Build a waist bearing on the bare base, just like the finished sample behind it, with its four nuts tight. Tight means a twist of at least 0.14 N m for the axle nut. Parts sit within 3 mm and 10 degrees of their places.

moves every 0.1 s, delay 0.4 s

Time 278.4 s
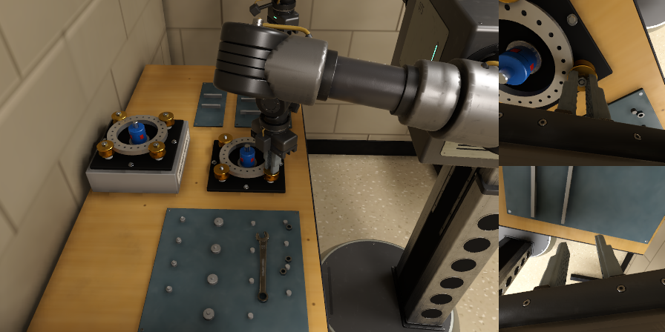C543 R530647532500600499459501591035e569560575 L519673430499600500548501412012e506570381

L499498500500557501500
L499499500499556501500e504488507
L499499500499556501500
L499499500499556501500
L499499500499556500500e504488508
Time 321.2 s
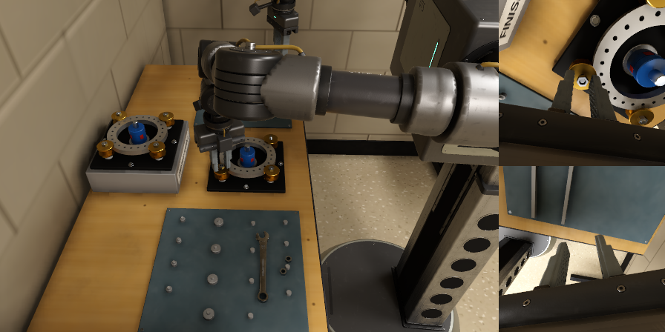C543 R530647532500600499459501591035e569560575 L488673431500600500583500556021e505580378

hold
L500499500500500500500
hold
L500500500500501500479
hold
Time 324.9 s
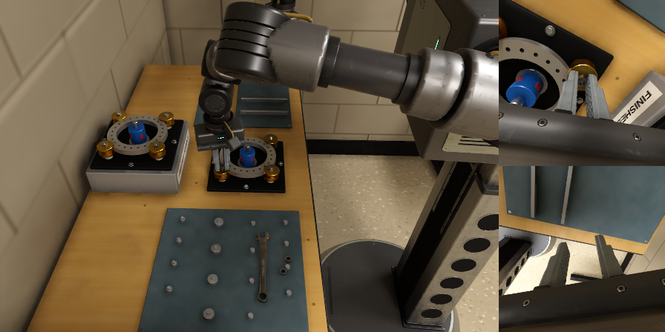C543 R530647532500600499459500591035e569560575 L488673431500600501400500499012e506567383

L500498499499534500500
hold
hold
hold
L500498499500500500514
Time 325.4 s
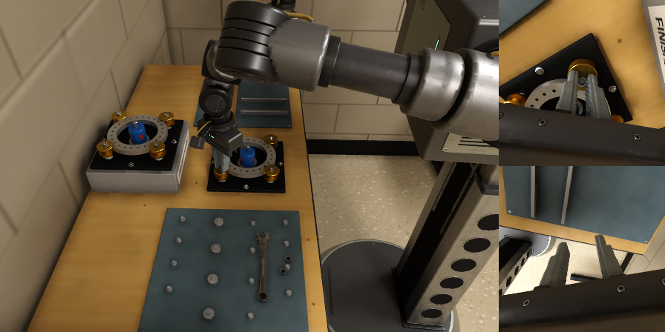C543 R530647532500600499459500591035e569560575 L488673431500600500436500577012e507566384

L500498499500500500509
hold
hold
L500500500500488500500
L500501501500467500500
L500501500500450500500
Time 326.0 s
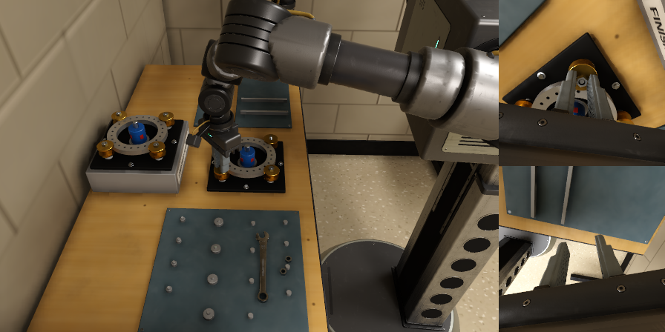C543 R530647532500600499459500591035e569559575 L488673431500600500437500578021e507566384

L501500499500445500500
L501500500500444500500
L501500500500444500500
L500500500500444500500
L499500500500444500500
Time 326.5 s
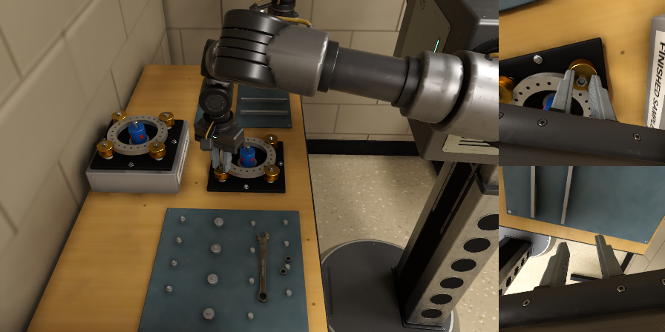C543 R530647532500600499459500591035e569560575 L488673431500600500404500528021e506570381

L500500500500445500500
L500500500500444500500e499509496
Re500500500 L500500500500444500500e500504498
L500500500500444500500e500501499
Re498497500 L500499500500445500500e500499500
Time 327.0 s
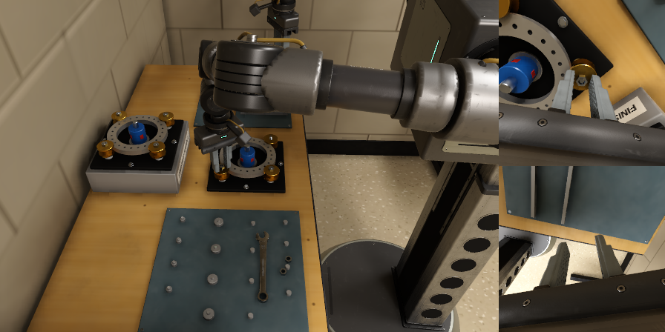C543 R530647532500600499459500591035e569560575 L488673431500600500425500434021e505578378

L501501499500444500500e500500501
Re499496500 L500498500500443500500e500499500
L501502500500443500500e500501500
Re502504500 L501501500500444500500e500502499
L500497501500444500500e500497500
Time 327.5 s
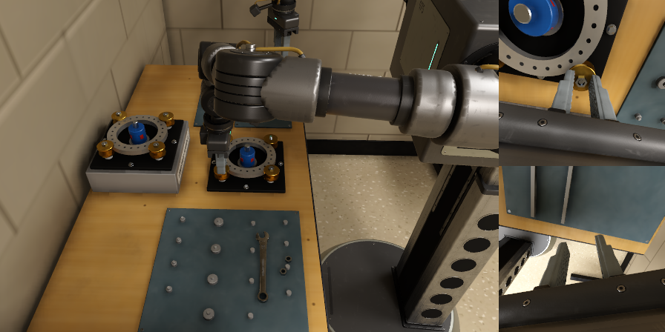C543 R530646532500600499459500591035e569559575 L488672431499600500515500401021e504579378

Re498496500 L500499500501444500500e500500500
L500502499500444500500e500501500
Re498496500 L499499500500444500500e500498501
L501501500500444499500e500501501
L500498501501444500500e500499499
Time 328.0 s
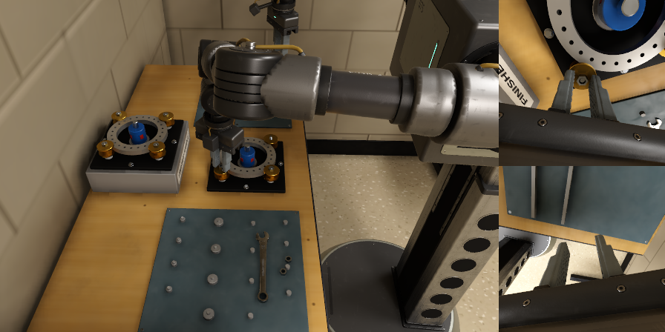C543 R530647532500600499459501591035e569560575 L488673431499600500592501460021e504580378

L501501499500444500500e500502499
L500499500500444500500e500500499
Re500502500 L501502499500444499500e500502499
L499498500501456500500
L500499500501477500500
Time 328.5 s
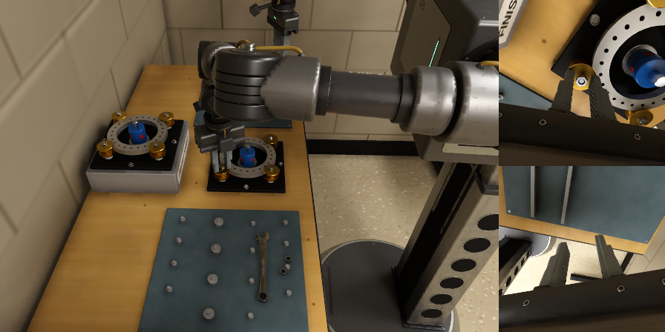C543 R530647532500600499459500591035e569559575 L488672431499600500583501556021e504579378

hold
hold
hold
L500500500500501500479
hold
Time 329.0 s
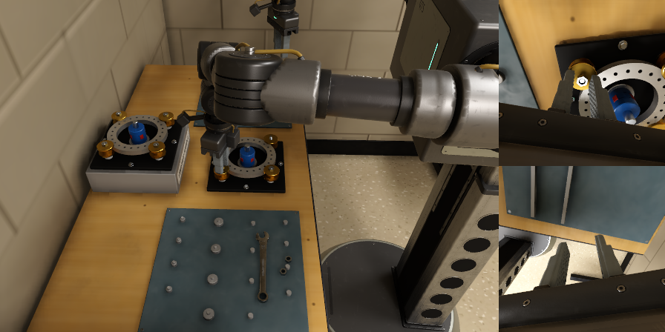C543 R530647532500600500459500591035e569560575 L488673431500600501536499593021e504581377

hold
hold
hold
hold
hold
